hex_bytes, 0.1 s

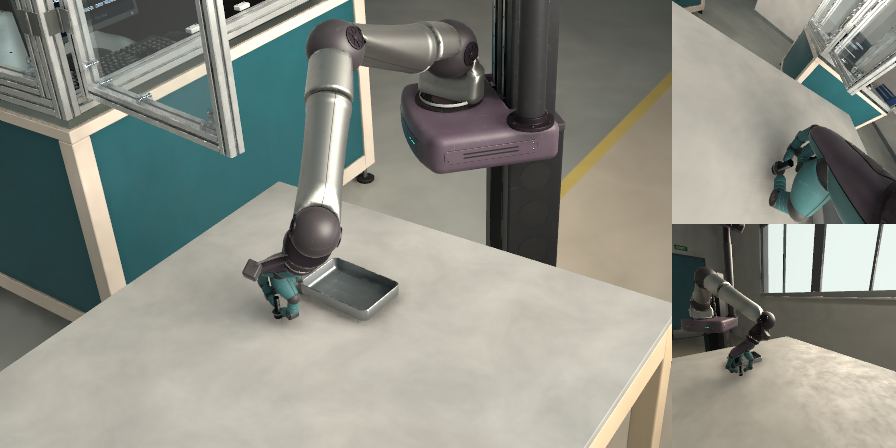R -169 945 1252, -1 100 0, -58 0 81, 11, tips 19 28 108, 18 63 108, 6 44 63, -10 43 56, -22 41 52. Camera 954, -4 53 85, 100 8 0

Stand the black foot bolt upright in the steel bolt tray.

8037FE7DA7E28007FFE7C7F380A7FC8008008008007F08078017ED82C7FF80A81E
